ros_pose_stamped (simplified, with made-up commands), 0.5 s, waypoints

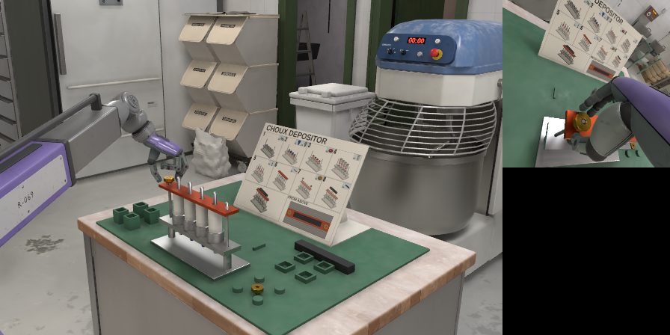R 718 370 1100, -1 2 -100, 90 -45 -1, 36, tips 15 22 122, 24 73 123, 6 73 123, -8 31 78, -18 32 70. Base. Camera -36 -784 1550, 65 70 -30, 74 -68 0
pose: {position: {x: 0.7176, y: 0.3702, z: 1.1003}, orientation: {x: -0.850, y: -0.526, z: -0.001, w: 0.008}}
gripper: {position: 0.0362}
thumb: {thumb_x: 0.0150, thumb_y: 0.0219, thumb_z: 0.1216}
index: {index_x: 0.0239, index_y: 0.0732, index_z: 0.1230}
middle: {middle_x: 0.0061, middle_y: 0.0729, middle_z: 0.1229}
ring: {ring_x: -0.0084, ring_y: 0.0311, ring_z: 0.0780}
little: {little_x: -0.0185, little_y: 0.0323, little_z: 0.0702}
base: {forward: 0.0000, left: 0.0000, turn_left: 0.000}

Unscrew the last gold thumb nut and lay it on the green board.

pose: {position: {x: 0.7182, y: 0.3704, z: 1.1008}, orientation: {x: -0.995, y: -0.104, z: 0.000, w: 0.001}}
gripper: {position: 0.0227}
thumb: {thumb_x: 0.0151, thumb_y: 0.0275, thumb_z: 0.1216}
index: {index_x: 0.0239, index_y: 0.0637, index_z: 0.1231}
middle: {middle_x: 0.0061, middle_y: 0.0647, middle_z: 0.1229}
ring: {ring_x: -0.0084, ring_y: 0.0308, ring_z: 0.0771}
little: {little_x: -0.0177, little_y: 0.0318, little_z: 0.0700}
base: {forward: -0.0001, left: -0.0002, turn_left: 0.000}
